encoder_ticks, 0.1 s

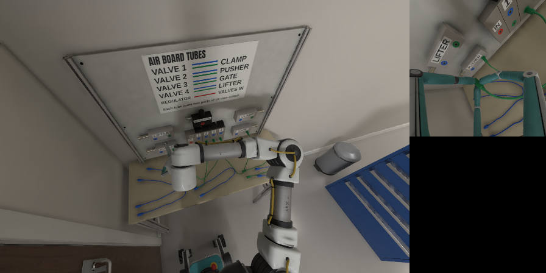R joints 128 30 -86 112 -105 81 72, 606 37 215, 70 17 -69, -67 -17 -72, 11, tips 0 -13 166, 10 5 166, -11 5 166. Torso joints 209. Base. Head -16 53. Camera 212 -27 870, 57 -17 -80, -28 -96 0
3507,2388,1066,3324,852,2972,2863,11,0,-13,166,10,5,166,-11,5,166,209,0,0,2048,1861,2654

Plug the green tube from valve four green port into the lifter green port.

3541,2342,1055,3273,836,3048,2943,0,0,-6,162,1,1,162,-2,1,161,209,0,0,2048,1860,2655
